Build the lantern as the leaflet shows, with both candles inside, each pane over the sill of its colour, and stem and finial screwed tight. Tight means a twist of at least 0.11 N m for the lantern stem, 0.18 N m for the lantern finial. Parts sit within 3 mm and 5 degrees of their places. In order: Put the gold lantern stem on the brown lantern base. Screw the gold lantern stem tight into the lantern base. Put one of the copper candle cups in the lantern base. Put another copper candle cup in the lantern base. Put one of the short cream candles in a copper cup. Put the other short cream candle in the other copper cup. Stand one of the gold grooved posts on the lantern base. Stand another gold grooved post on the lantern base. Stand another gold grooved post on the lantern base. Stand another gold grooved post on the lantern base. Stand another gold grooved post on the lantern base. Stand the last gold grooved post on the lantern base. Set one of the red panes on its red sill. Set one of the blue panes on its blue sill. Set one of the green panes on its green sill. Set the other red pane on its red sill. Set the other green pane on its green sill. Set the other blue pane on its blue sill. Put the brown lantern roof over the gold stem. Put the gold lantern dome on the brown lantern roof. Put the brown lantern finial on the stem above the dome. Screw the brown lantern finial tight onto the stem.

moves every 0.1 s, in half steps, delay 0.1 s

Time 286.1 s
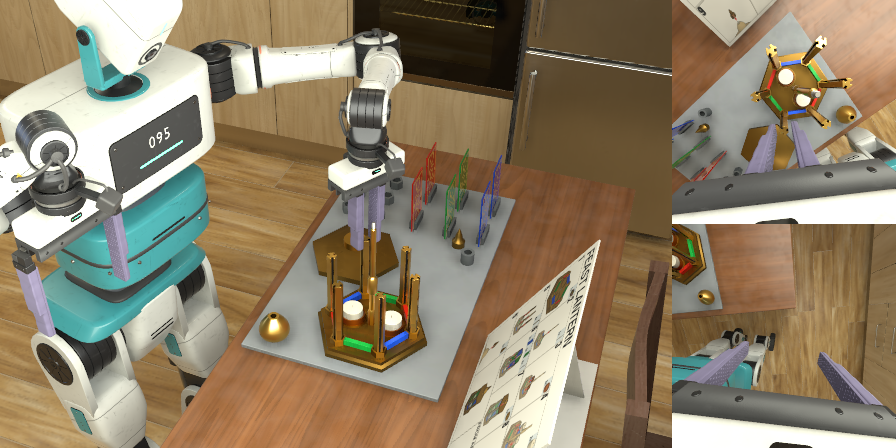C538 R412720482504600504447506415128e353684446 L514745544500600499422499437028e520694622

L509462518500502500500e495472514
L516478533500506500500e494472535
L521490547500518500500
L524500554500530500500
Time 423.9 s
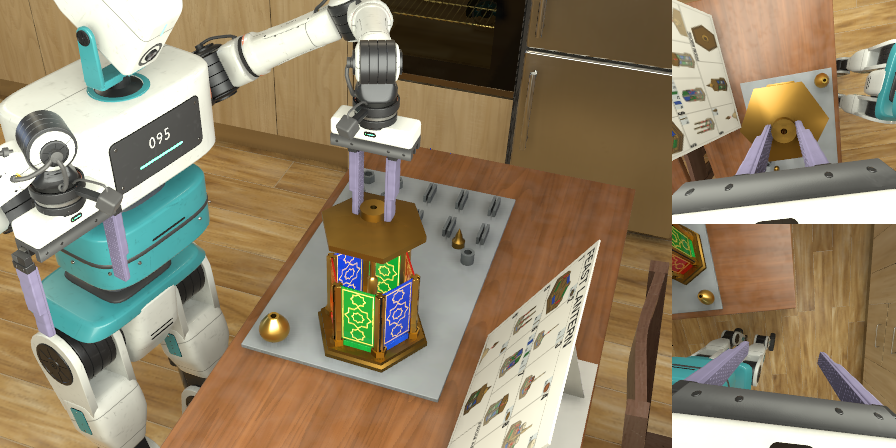C538 R412720482504600505447506415128e352683446 L512718527498600499407499536043e511664604

L500508500
L498510501
L498510501
L500510500
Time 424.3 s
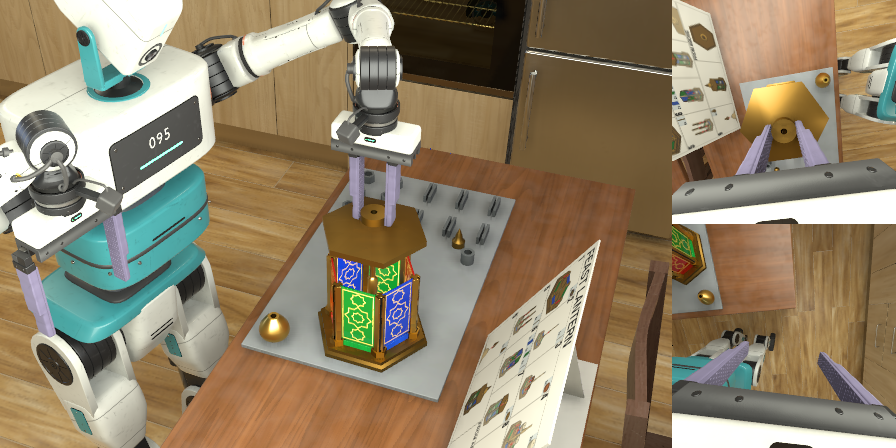C538 R412720482504600505447506415128e353683446 L512720527499600499407499536043e511665604

L499510498
L499510498
L500510500
L500510500
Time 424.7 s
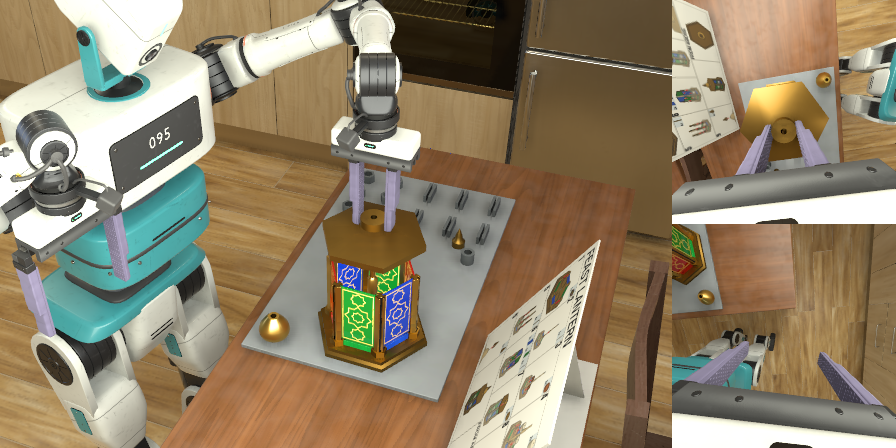C538 R412720482504600504447506415128e353683446 L512722527499600500407499536043e512666604

L500508500
L500508500
L500510500
L500510500
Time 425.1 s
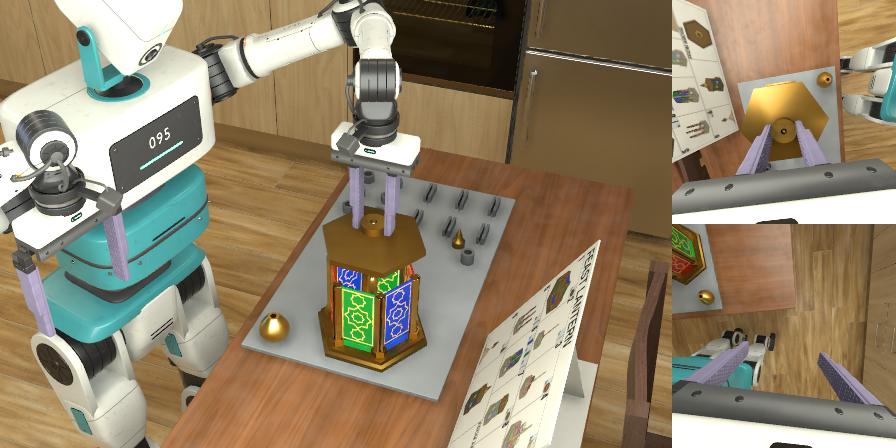C538 R412720482504600504447506415128e353683446 L512725527499600500407499536043e512667605

L498510501
L498510501
L500510500
L499510498
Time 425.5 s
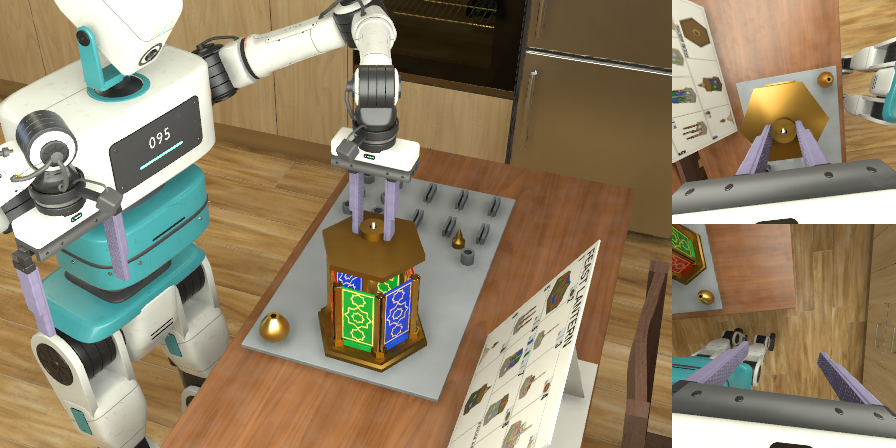C538 R412720482504600505447506415128e353683446 L512727527499600500407499536043e513668605

L499508498
L499508498
L499510498
L499510498
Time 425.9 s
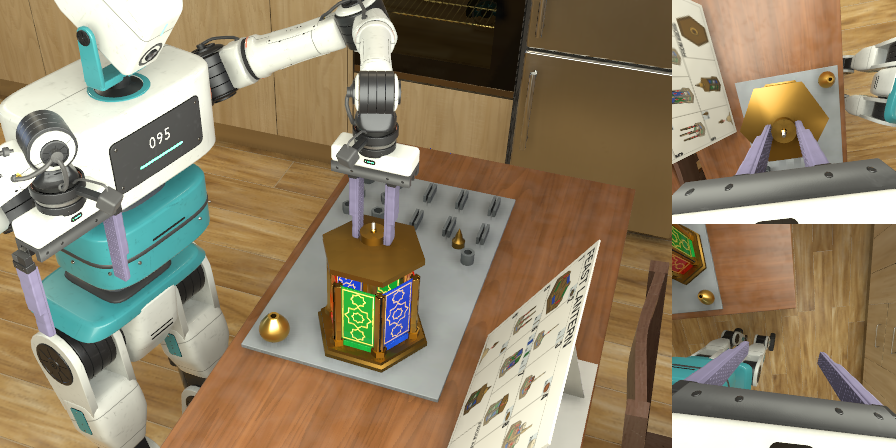C538 R412720482504600504447506415128e353683446 L512730527499600500407499536043e513669605

L499510498
L500510500
L500510500
L499510498
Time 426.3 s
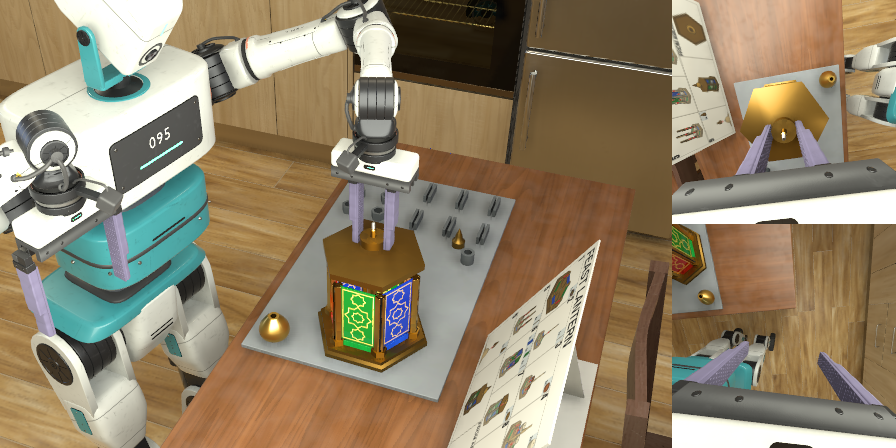C538 R412720482504600504447506415128e353683446 L512732527499600500407499536043e514670605

L499510498e499498498
L499510498
L499508498
hold
